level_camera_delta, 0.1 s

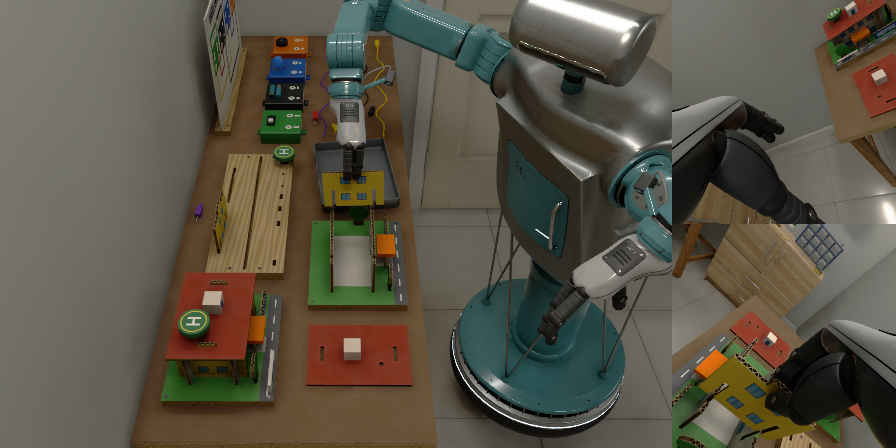R 28 784 944, -1 100 -9, -1 -9 -100, 1, tips 15 38 124, 21 53 125, 4 54 125. L 327 688 525, 0 100 0, 92 0 39, 96, tips 15 12 123, 21 -106 124, 4 -106 125. Base. Camera 981, 0 70 71, 100 1 0

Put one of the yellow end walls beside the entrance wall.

R500501500500500501499t501514495i500491496m500495498 L500500500 B500500500
